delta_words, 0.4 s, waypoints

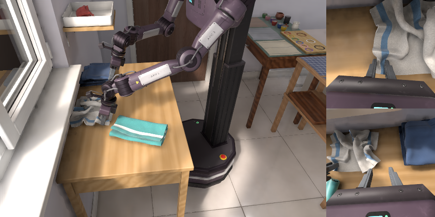R -273 684 1109, -37 93 -4, -11 0 99, 44. L -286 799 876, -31 95 2, 6 0 100, 21. Base. Camera 1577, 0 64 77, 100 0 0

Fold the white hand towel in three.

R right 0 open 1 L right 1 down 3 away 5 tipaway 0 close 6 B500500500
